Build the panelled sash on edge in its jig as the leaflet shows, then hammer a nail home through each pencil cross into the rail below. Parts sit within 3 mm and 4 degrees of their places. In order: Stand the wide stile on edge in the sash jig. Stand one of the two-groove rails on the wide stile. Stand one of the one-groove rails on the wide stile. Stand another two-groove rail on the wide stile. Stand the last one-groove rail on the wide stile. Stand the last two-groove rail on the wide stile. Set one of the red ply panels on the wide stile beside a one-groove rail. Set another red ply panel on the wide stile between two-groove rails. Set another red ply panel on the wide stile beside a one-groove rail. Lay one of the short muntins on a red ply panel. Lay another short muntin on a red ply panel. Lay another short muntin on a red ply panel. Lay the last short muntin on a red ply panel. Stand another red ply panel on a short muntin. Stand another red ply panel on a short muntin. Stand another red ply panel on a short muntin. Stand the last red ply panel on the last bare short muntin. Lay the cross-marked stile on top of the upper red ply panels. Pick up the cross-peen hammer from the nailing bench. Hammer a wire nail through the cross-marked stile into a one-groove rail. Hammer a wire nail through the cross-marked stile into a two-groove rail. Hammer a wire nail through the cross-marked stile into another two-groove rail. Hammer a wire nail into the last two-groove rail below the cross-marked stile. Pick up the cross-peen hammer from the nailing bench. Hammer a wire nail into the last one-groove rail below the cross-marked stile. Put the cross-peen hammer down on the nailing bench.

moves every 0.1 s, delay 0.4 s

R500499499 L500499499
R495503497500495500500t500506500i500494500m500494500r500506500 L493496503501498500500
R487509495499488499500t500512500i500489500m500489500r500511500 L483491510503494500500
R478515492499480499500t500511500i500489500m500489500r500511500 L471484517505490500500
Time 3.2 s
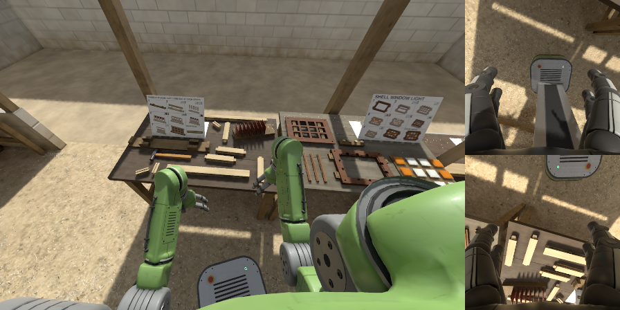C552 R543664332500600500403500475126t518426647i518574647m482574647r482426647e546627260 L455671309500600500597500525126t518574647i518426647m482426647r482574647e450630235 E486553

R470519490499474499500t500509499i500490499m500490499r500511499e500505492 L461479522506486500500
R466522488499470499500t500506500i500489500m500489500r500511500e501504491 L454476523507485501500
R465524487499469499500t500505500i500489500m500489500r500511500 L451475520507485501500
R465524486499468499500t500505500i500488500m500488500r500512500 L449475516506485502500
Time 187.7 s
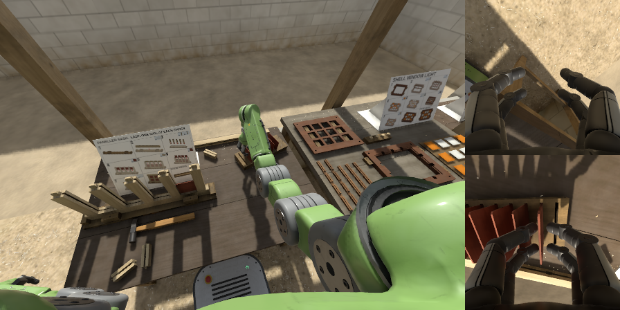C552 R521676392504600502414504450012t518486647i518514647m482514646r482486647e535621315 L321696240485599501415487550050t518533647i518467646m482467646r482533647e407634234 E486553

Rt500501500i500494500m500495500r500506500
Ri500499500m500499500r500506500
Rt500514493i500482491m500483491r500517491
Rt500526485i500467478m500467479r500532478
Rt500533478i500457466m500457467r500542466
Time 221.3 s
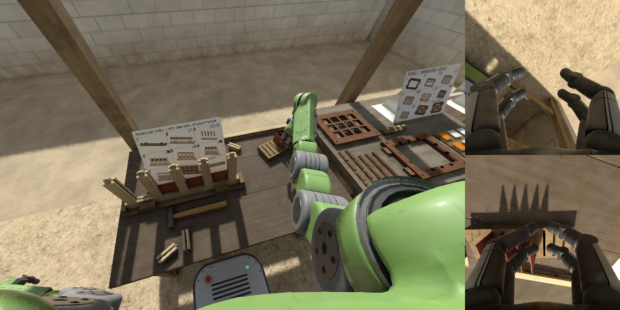C552 R576665397500600500414500448011t519486647i518514647m482514647r482486647e560609324 L321697242485599502415486550050t518533647i518467646m482467646r482533647e407635237 E486553

hold
hold
hold
hold
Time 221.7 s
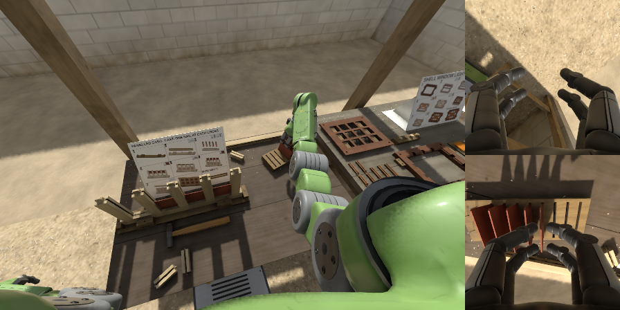C553 R576667394500600499415499448011t519486647i518514647m482514647r482486647e561609317 L321697238485599500415487551050t518533647i518467646m482467646r482533647e408635231 E486553

hold
hold
hold
hold
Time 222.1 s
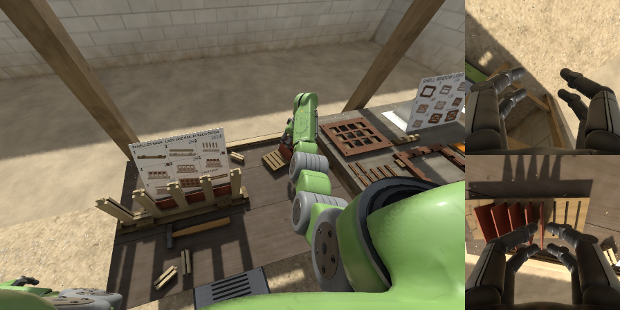C552 R576665396500600500415500448011t519486647i518514647m482514647r482486647e560609322 L321696241485599502415486550050t518533647i518467646m482467646r482533647e407635236 E486553

hold
hold
R500501499
R500509500501500498500
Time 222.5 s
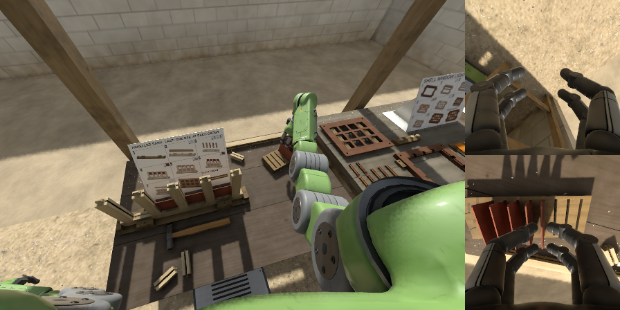C553 R576666396500600499415500448011t519486647i518514647m482514647r482486647e560609320 L321697240485599501415487551050t518533647i518467646m482467646r482533647e407635234 E486553

R500517500503501496500
R500521499
R499519498
R498514497
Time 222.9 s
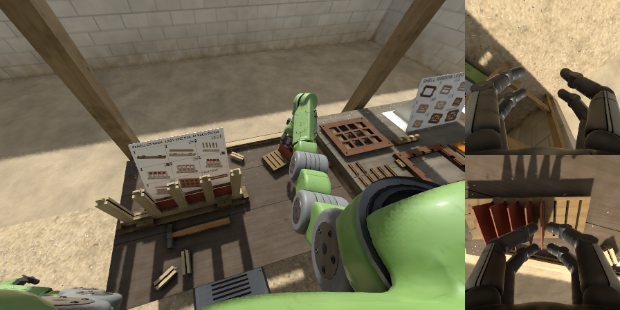C552 R576667396501600500414501448011t519486647i518514647m482514647r482486647e560610321 L321697240485599501415487550050t518533647i518467646m482467646r482533647e407635234 E486553

R497511497
R498506497
R499502498
hold
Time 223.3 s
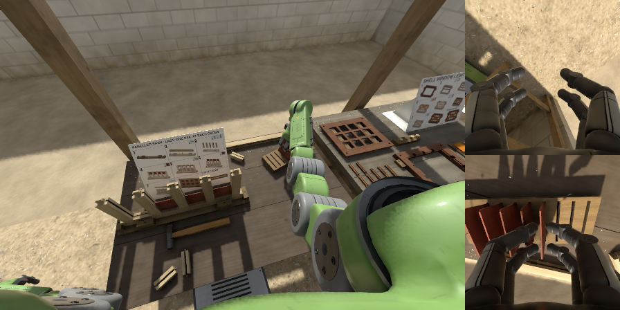C552 R575675396504600502414504449011t519486647i518514647m482514647r482486647e559614319 L321697240485599501415487550050t518533647i518467646m482467646r482533647e407635234 E486553

hold
Rt500504500i500497500m500497500r500503500
Rt500506500i500494500m500495500r500505500
Rt500506500m500495500r500505500
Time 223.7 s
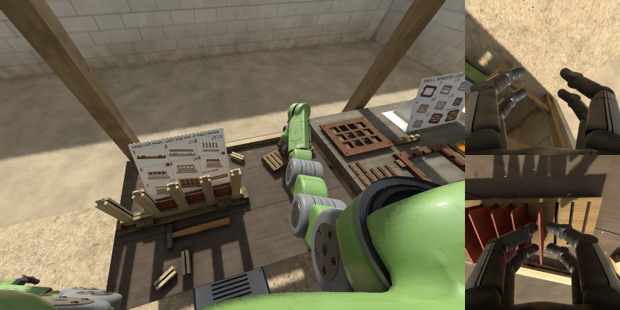C552 R574676395504600502414504449011t519486647i518514647m482514647r482486647e558615318 L321697240485599501415487550050t518533647i518467646m482467646r482533647e407635234 E486553

Rt500506500i500494500m500495500r500505500
Rt500501500i500499500m500495500r500505500
Rt500503499i500497499m500498500r500501500
Rt500515493i500480490m500482491r500518491
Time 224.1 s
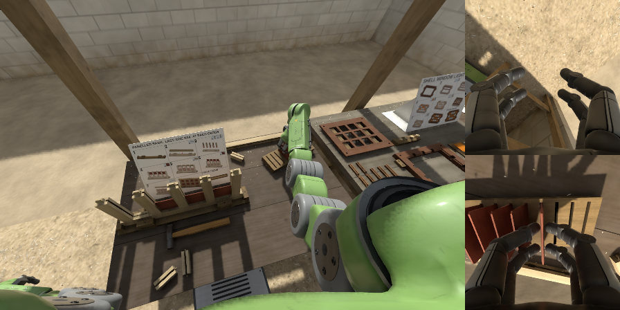C552 R574676395504600502414504449004t519490647i518510647m482511647r482489647e558615318 L321697240485599501415487550050t518533647i518467646m482467646r482533647e407635234 E486553

Rt500526484i500465477m500466477r500533478
Rt500533476i500456465m500457465r500542466
R500497500t500532478m500458467r500541468
R500485499i500457466r500540469
R498471499
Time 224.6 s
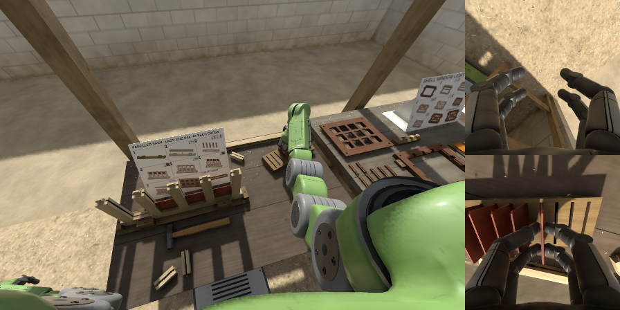C552 R574676395504600502414504449000t519493647i518508647m482508647r482492647e558615318 L321697240485599501415487550050t518533647i518467646m482467646r482533647e407635234 E486553

R493464500500499499500
R486462503500497499500
R473461506499495500500
R461460509499493501500
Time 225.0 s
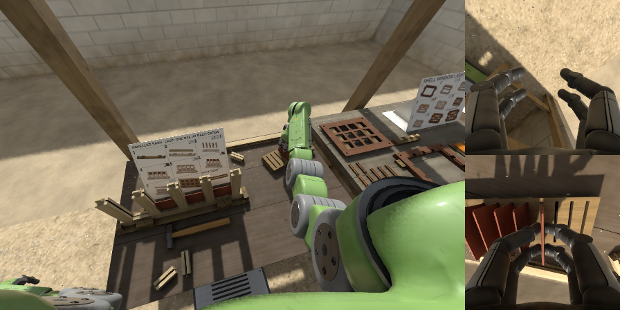C553 R574671395504600502414504449000t519494646i518508646m482507646r482493645e558614318 L321696240485599501415487550050t518533647i518467646m482467646r482533647e407635234 E486553

R454459509499491500500
R452458508499491500500
R451458505499491500500
R451459503499491501500
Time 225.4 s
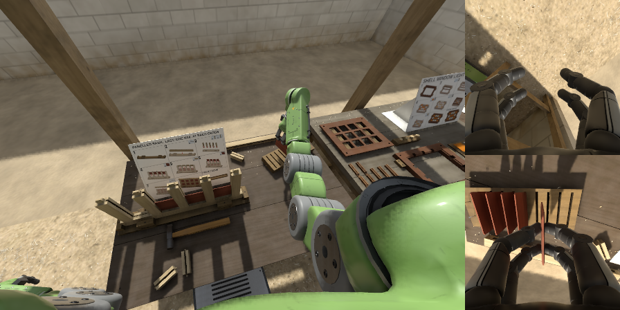C552 R564656398504600502418505443000t519494646i518508646m482507646r482493645e553608321 L321696240485599501415487550050t518533647i518467646m482467646r482533647e407635234 E486553

R450461501500491501500
R450461500500491501500
R449462499499490500500
R449462497499490500500e474461504 Le499500500
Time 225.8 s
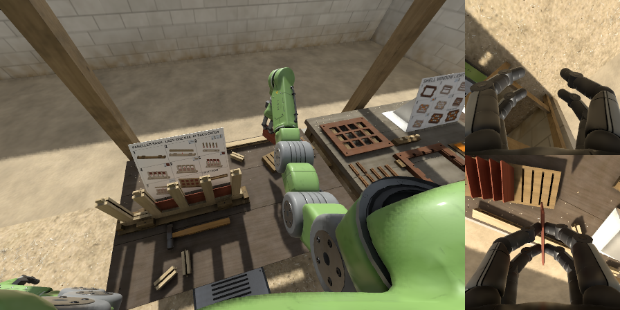C553 R544639400504600502426504433000t519494646i518508646m482507646r482493645e544597325 L321697240485599501415487550050t518533647i518467646m482467646r482533647e407635234 E486553

R448464494499491501500e474463501
R448465491500491501500e474467500 Le500497500
R447467489500490501500
R447469486500490501500
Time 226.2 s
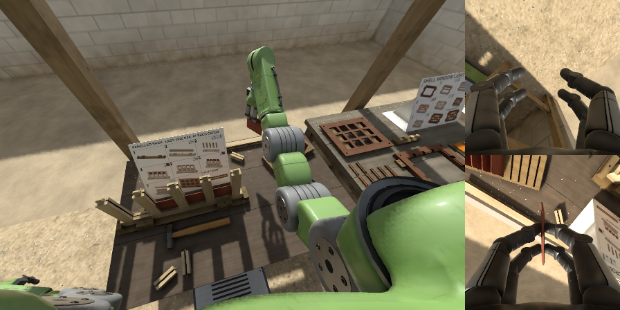C553 R522623400504600502436504423000t519494646i518508646m482507646r482493645e533584327 L321697240485599501415487550050t518533647i518467646m482467646r482533647e407635234 E486553

R447470484499490501500
R447472482499490500500
R447474479500490500500
R446477476500489501500
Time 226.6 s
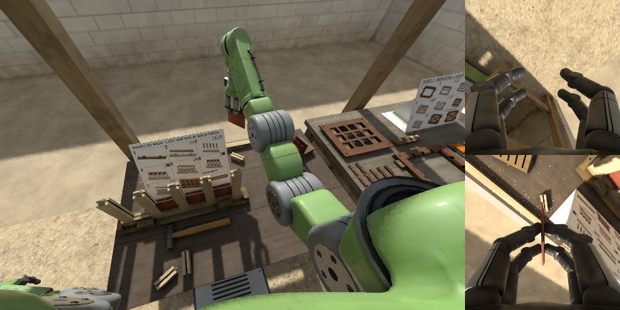C552 R500611396503600502447503415000t519494646i518508646m482507646r482493645e522572326 L321698240485599501415487550050t518533647i518467646m482467646r482533647e408635234 E486553

R447479472500489501500
R448482470500489501500
R449485467500489501500
R450488465499489501500
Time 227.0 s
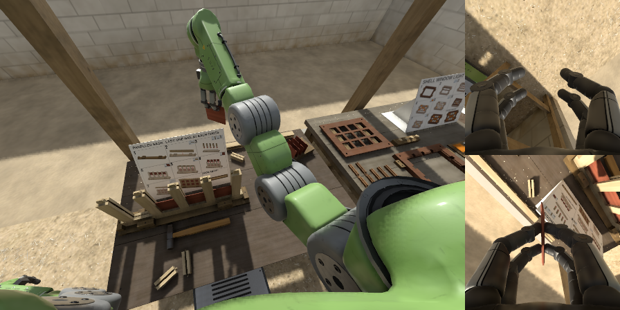C553 R477600388503600502460503408000t519494646i518508646m482507646r482493645e511562322 L321698240485599501415487550050t518533647i518467646m482467646r482533647e408635234 E486553

R450490462499489501500
R452492459500490501500
R454495456500490501500
R456498454500489501500
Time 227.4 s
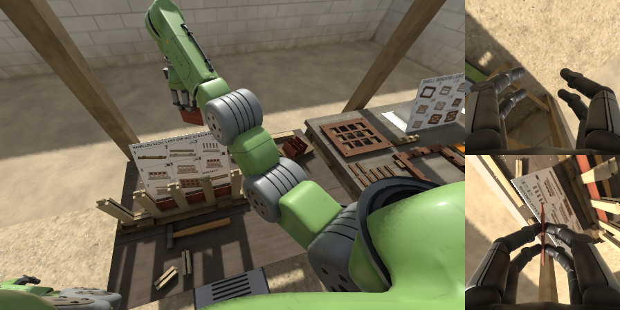C552 R455594375503600501475502403000t519494646i518508646m482507646r482493645e499556317 L321698240485599501415487550050t518533647i518467646m482467646r482533647e408636234 E486553

R458501452499489501500
R461503451499489501500
R463505449499489501500
R465507448500489501500
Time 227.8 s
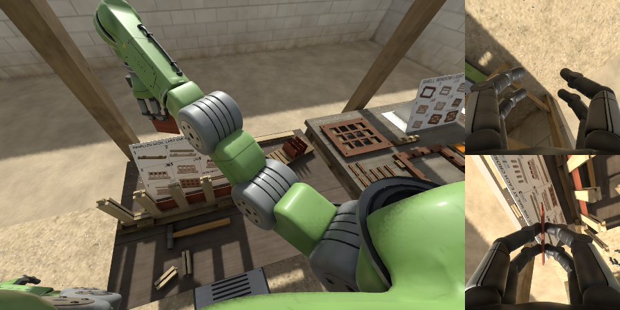C552 R435592358502600501490502401000t519494646i518508646m482507646r482493645e489554308 L321698240485599501415487550050t518533647i518467646m482467646r482533647e408636234 E486553

R467509446500489501500
R470510445499489501500
R474510445499490501500
R478510447499491501500
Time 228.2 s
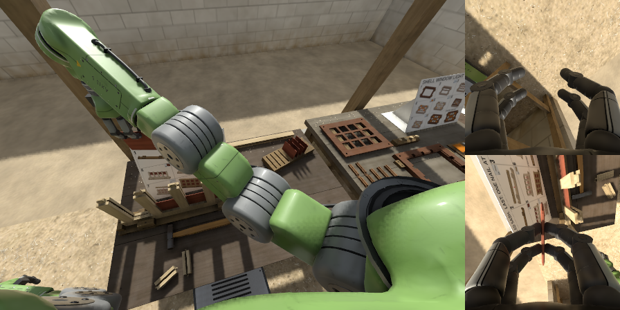C552 R419594338501600501506501400000t519494646i518508646m482507646r482493645e481556298 L322698240485599501415487550050t518533647i518467646m482467646r482533647e408636234 E486553

R484509457499492500500
R489506469499494500500
R496503483
hold
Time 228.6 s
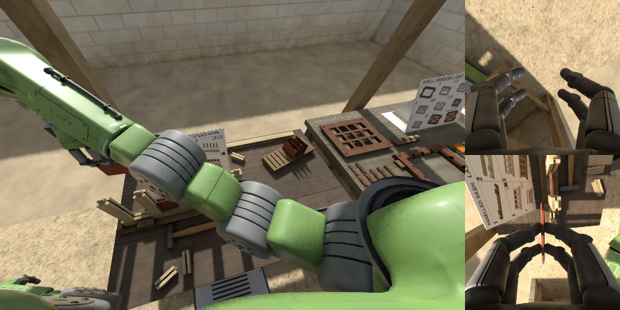C552 R408598318501600501519501402000t519494646i518508646m482507646r482493645e476560290 L322698241485599501415487550050t518533647i518467646m482467646r482533647e408636235 E486553

R502499499500500501500
hold
hold
hold
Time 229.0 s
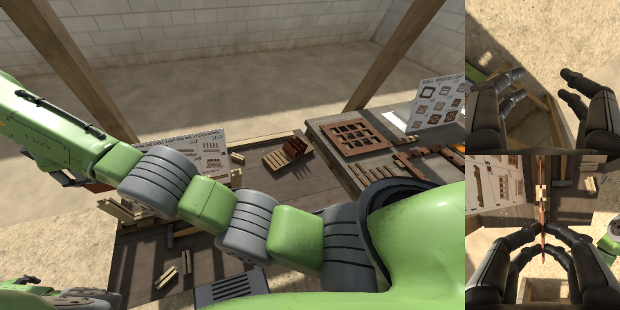C552 R403601308501600500525500403000t519494646i518508646m482507646r482493645e473562283 L322698241485599501415487550050t518533647i518467646m482467646r482533647e409636235 E486553

hold
R503499499
R504499499
hold
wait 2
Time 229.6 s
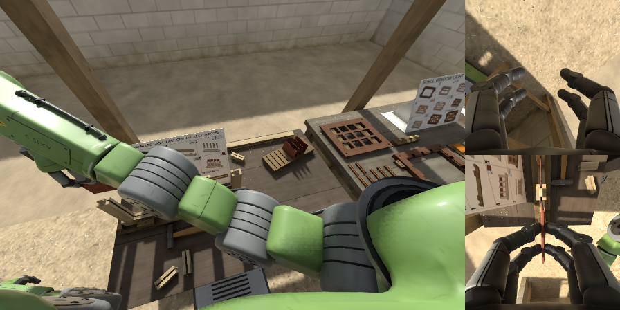C552 R403601308500600500525500403000t519494646i518508646m482507646r482493645e473563283 L322698241485599501415487550050t518533647i518467646m482467646r482533647e408636235 E486553

hold
B502503498
Rr500539470 B504505497
B504505497
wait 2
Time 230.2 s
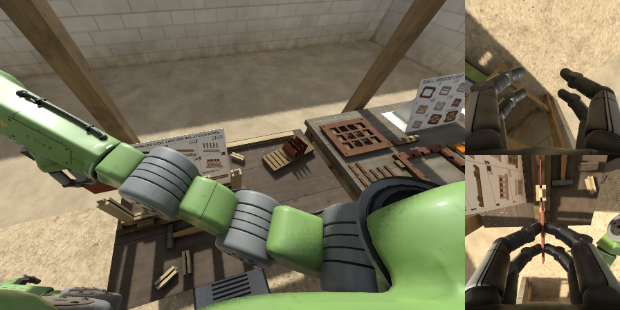C552 R404601308500600500525500403000t519494646i518508646m482507646r482493645e473563283 L322698241485599501415487550050t518533647i518467646m482467646r482533647e408636235 E486553

hold
hold
hold
hold
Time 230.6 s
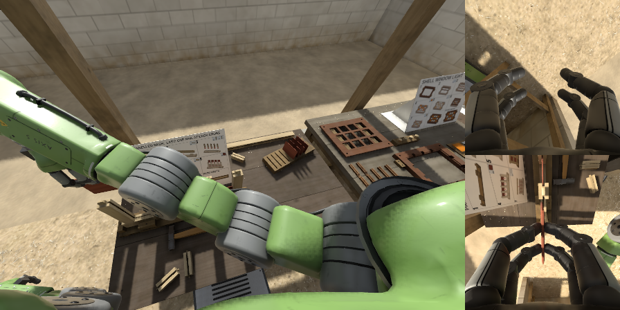C553 R404601308500600500525500403000t519494646i518508646m482507646r482493645e474563282 L322698240485599501415487551050t518533647i518467646m482467646r482533647e409636234 E486553

hold
hold
hold
hold
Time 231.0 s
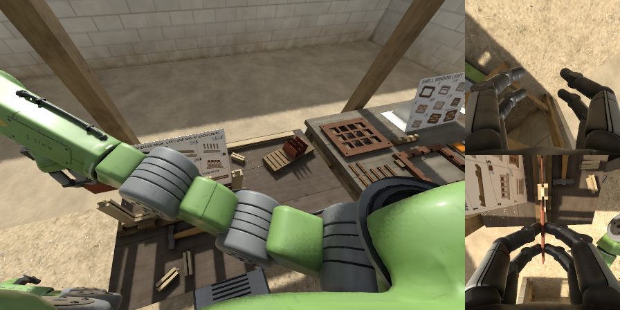C552 R403601308500600500525500403000t519494646i518508646m482507646r482493645e472563283 L321697241485599501415486550050t518533647i518467646m482467646r482533647e408636235 E486553

R504509498
R504520499
R503524499e502518499
R502520499e502513499
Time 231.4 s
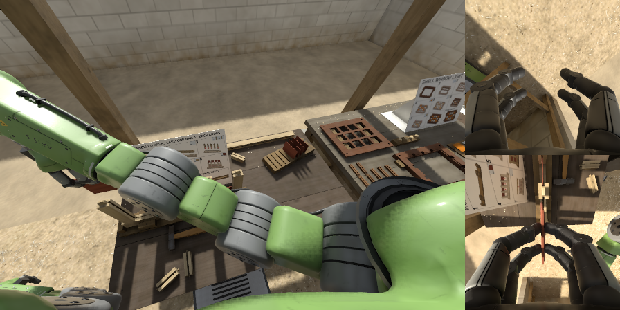C552 R404601308500600500525500403000t519494646i518508646m482507646r482493645e473563283 L322698241485599501415487551050t518533647i518467646m482467646r482533647e409636235 E486553

R502511498
R503504498
hold
hold
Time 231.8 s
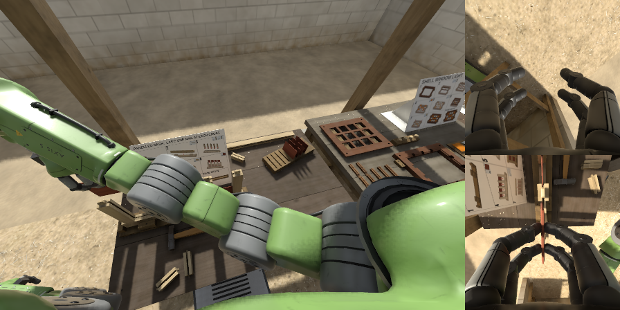C552 R404608308500600500525500403000t519494646i518508646m482507646r482493645e474569283 L322698241485599501415487550050t518533647i518467646m482467646r482533647e408636235 E486553

R503506499
R504514499499499500500
R505517498
R503514499i500456465m500458466r500539471
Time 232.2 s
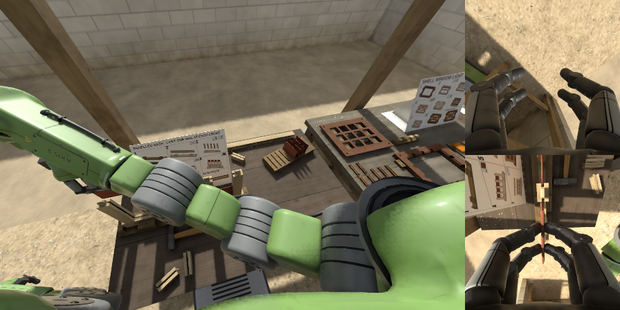C552 R404610307500600500525500403000t519494646i518508646m482507646r482493645e474570283 L322697241485599501415487550050t518533647i518467646m482467646r482533647e408636235 E486553

R502512499e500507500
R502511499e500504500
R503512498e500504500
Rm500459468e498504500
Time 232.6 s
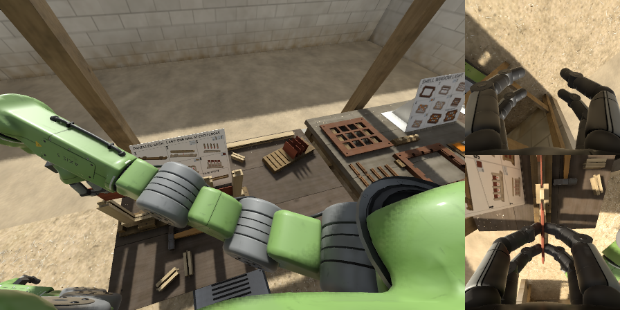C552 R405615307500600499526499403000t519494646i518508646m482507646r482493645e475575283 L322697241485599501415487550050t518533647i518467646m482467646r482533647e408636235 E486553

R501510499
hold
hold
R503499499
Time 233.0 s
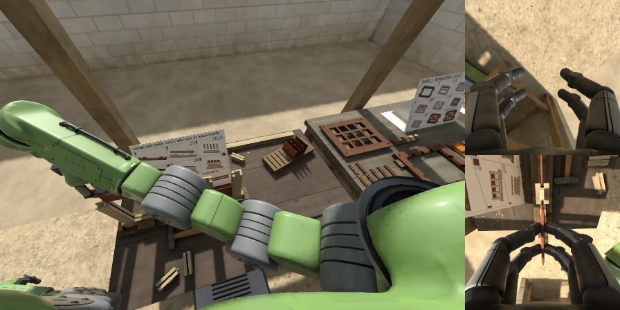C552 R404617308498600499526500403000t519494646i518508646m482507645r482493645e475576283 L321698241485599501415487550050t518533647i518467646m482467646r482533647e407636235 E486553

R503490499
R502482499500500498500
R502478498
R503485498
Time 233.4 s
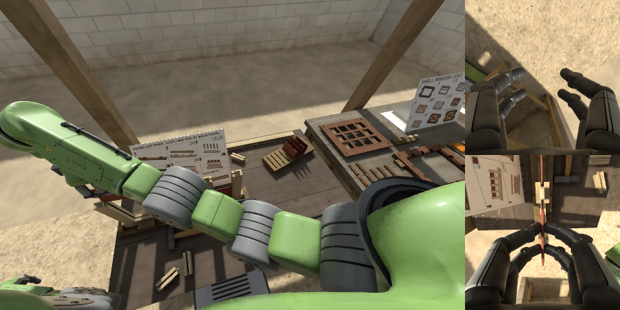C552 R404618308498600499526499403000t519494646i518508646m482507645r482493645e475576283 L321698241485599501415487550050t518533647i518467646m482467646r482533647e408636235 E486553

R503493498
hold
R502499499
R502501499
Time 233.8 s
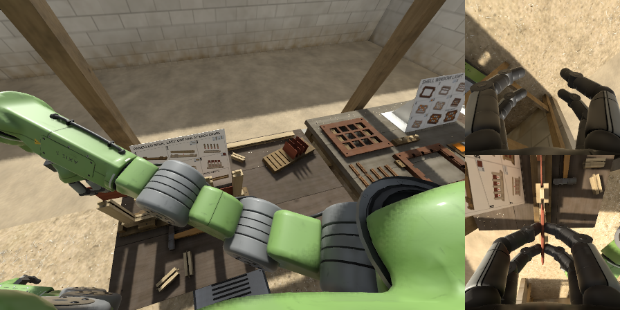C552 R405611307500600499526499403000t519494646i518508646m482507645r482493645e475570282 L322698241485599501415487551050t518533647i518467646m482467646r482533647e409636235 E486553

R502508499500499500500
R502515498
R503517498
R503514499
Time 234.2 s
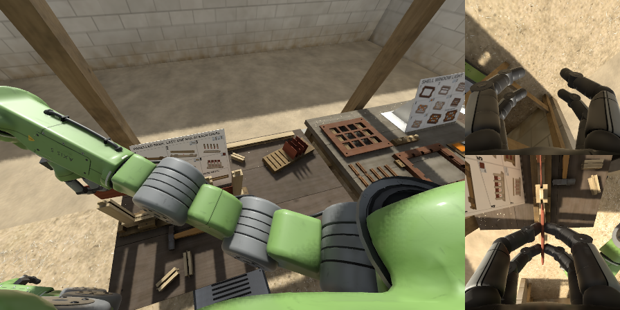C552 R405611307500600499526499403000t519494646i518508646m482507645r482493645e475570283 L322698241485599501415487550050t518533647i518467646m482467646r482533647e408636235 E486553

R502511499i500456464m500460469
R502511499
R502507499
hold
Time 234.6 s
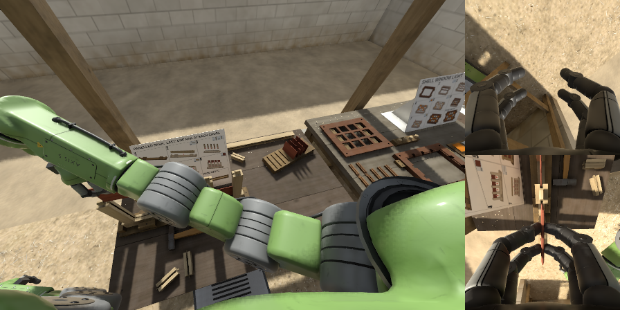C552 R405616307500600499527499404000t519494646i518508646m482507645r482493645e475575282 L322698241485599501415487550050t518533647i518467646m482467646r482533647e408636235 E486553

hold
hold
R502512499
R502526499
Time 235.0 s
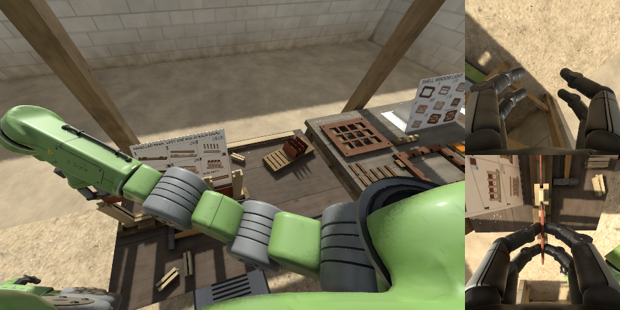C552 R405620307500600499527499404000t519494646i518508646m482507645r482493645e476578282 L322698241485599501415487550050t518533647i518467646m482467646r482533647e408636235 E486553

R502538499
R501539499
R502541499
R502541499
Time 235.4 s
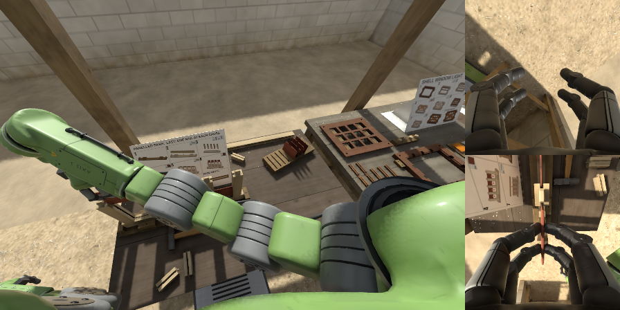C552 R405625307500600498527498404000t519494646i518508646m482507645r482493645e476582282 L322698241485599501415487550050t518533647i518467646m482467646r482533647e408636235 E486553

R502541499
R502539499
R502532499
R502526499
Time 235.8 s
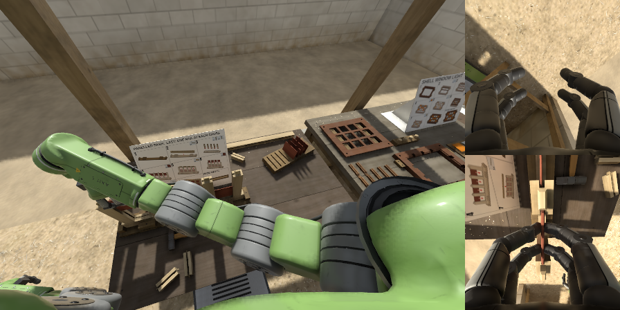C552 R405642307501600498527498404000t519494646i518508646m482507645r482493645e477593282 L322698241485599501415487550050t518533647i518467646m482467646r482533647e408636235 E486553

R502519499
R501514499t499531479m500460470
R501507499
hold
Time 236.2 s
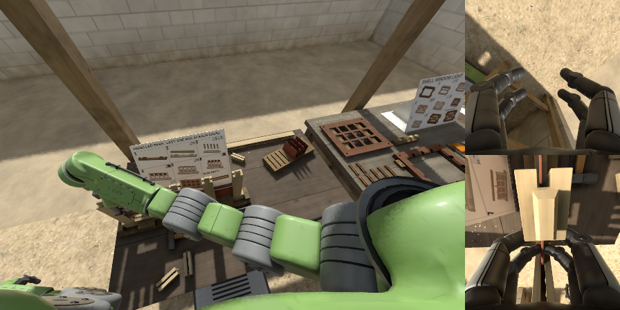C552 R405657307501600498527498404000t519494646i518508646m482507645r482493645e478599281 L322698241485599501415487550050t518533647i518467646m482467646r482533647e408636235 E486553

hold
Rt500524485i500464475m500468479r500532480
Rt500509496i500486494m500488495r500512495
Rt500499500i500500501m500500501r500499500
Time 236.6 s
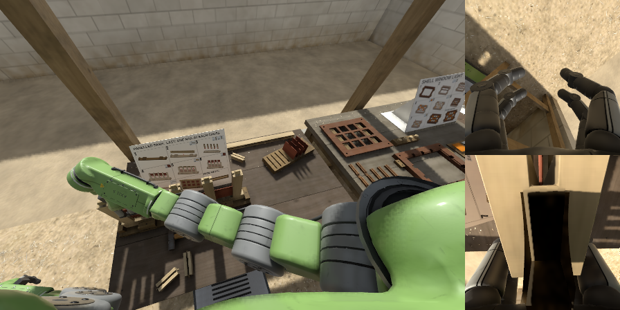C552 R405661307500600499527499404000t518494646i518508646m482507645r482493646e478601281 L322698241485599501415487550050t518533647i518467646m482467646r482533647e408636235 E486553

Rt500499500i500501500m500501500
Rt500499499i500501499m500501499r500499499
Rt500499499i500502499m500502499r500499499
Rt500494499i500505499m500505499r500495499
Rt500491500i500508500m500509500r500492500
Rt500494500i500506500m500506501r500494501
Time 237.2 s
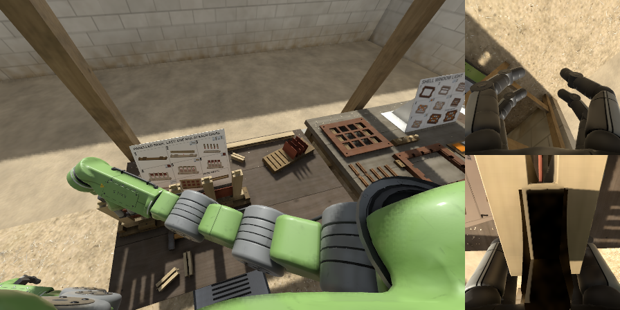C552 R405661307500600499527499404003t518491647i518510647m482509647r482490646e478601281 L322698241485599501415487550050t518533647i518467646m482467646r482533647e408636235 E486553

hold
hold
hold
R502483500t500494500i500506500m500506500r500494500
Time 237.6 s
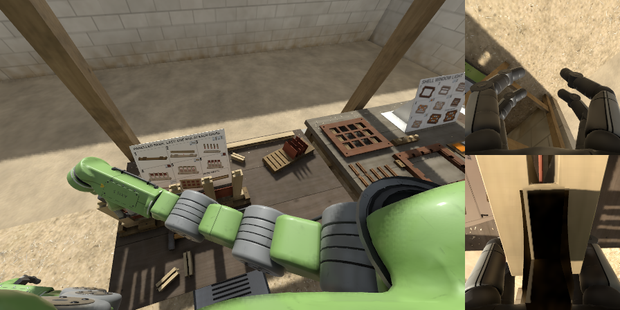C552 R405661307500600499527499404016t518484646i518515646m482515646r482485646e478601281 L322698241485599501415487550050t518533647i518467646m482467646r482533647e408636235 E486553

R502466500t500488500i500511500m500512500r500488500
R501451499501500500500t500487500i500513500m500513500r500487500
R502446498i500509500
R501441499e493461501 Le498500500
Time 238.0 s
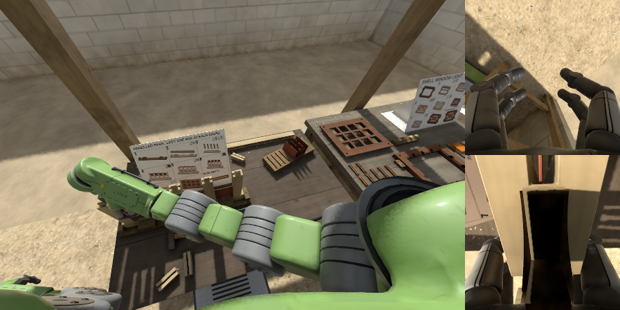C552 R405659307500600498527498404021t518482646i518518646m482518647r482482647e478601281 L322698241485599501415487550050t518533647i518467646m482467646r482533647e408636235 E486553

R503444503
R511457521500504499500
R521474540500508499500
R530488552500510499500
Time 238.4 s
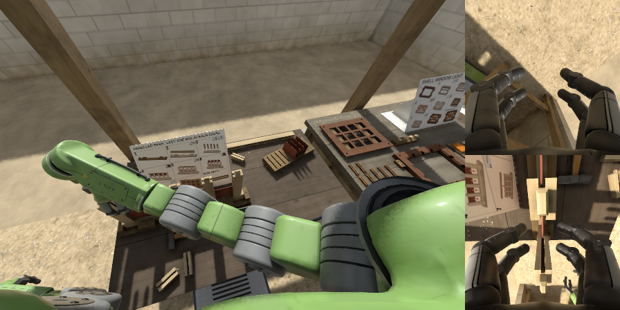C552 R405638307500600499527500404045t518469646i518530647m482530647r482470647e477591282 L322698241485599501415487550050t518533647i518467646m482467646r482533647e408636235 E486553

R534494555500510500500
R537497555500511500500
R537497553501511500500
R540497550501511500500
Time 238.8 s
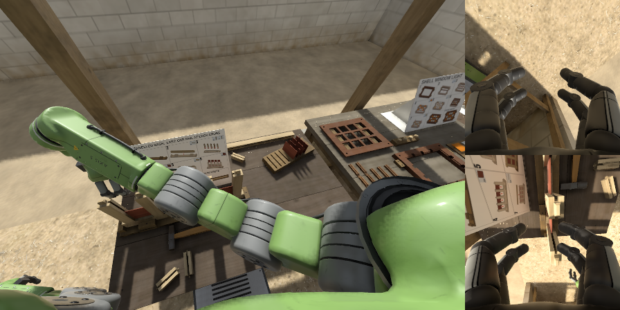C552 R412625321500600500518499402046t518469646i518531647m482531647r482469647e480582289 L322698241485599501415487550050t518533647i518467646m482467646r482533647e409636235 E486553

R542498548500511500500
R545498547500512500500
R547497546501511499500
R549497544501511499500
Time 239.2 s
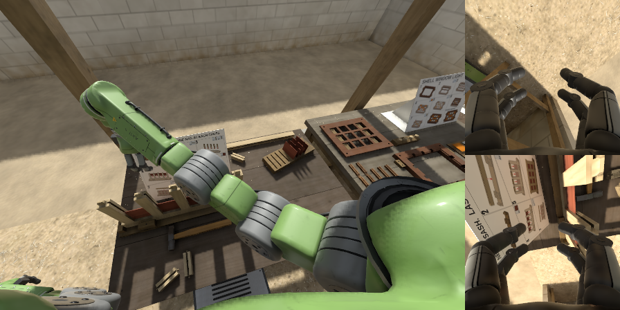C552 R426624343500600500503500400046t518469646i518531647m482531647r482469647e487582299 L321698240485599501415487550050t518533647i518467646m482467646r482533647e408636234 E486553

R551497541501511500500
R552497538500512500500
R554497537500511500500
R555496535501511499500
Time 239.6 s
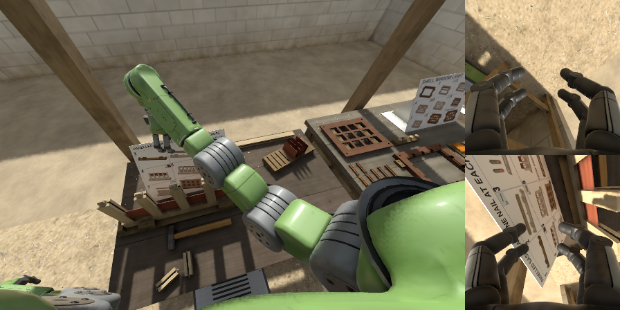C552 R445624363500600500487500401046t518469646i518531647m482531647r482469647e496582309 L321698240485599501415487550050t518533647i518467646m482467646r482533647e408636234 E486553

R557497532501511499500
R557497528500511500500
R555498524500511500500
R545498518501509500500
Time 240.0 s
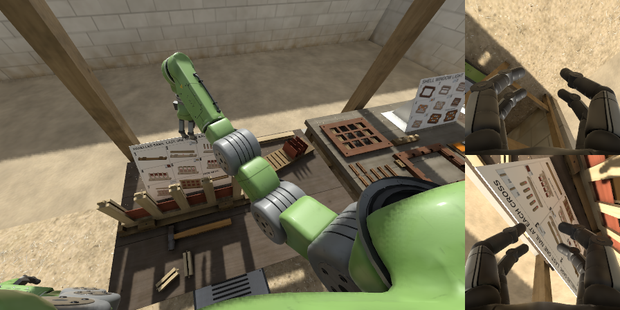C552 R466623379500600500471500404046t518469646i518531647m482531647r482469647e507582317 L321698240485599501415487550050t518533647i518467646m482467646r482533647e408636234 E486553

R533498512501506499500
R518498506
hold
R501500499500500500500
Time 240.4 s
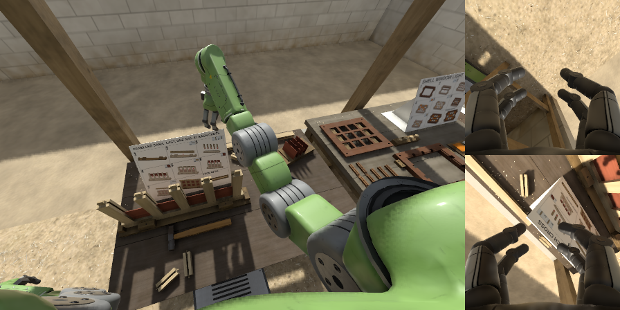C553 R487622389500600500457500410046t518469646i518531647m482531647r482469647e518582321 L321698240485599501415487550050t518533647i518467646m482467646r482533647e408636234 E486553

hold
B500499500
R502499499 B500490501
B500475503
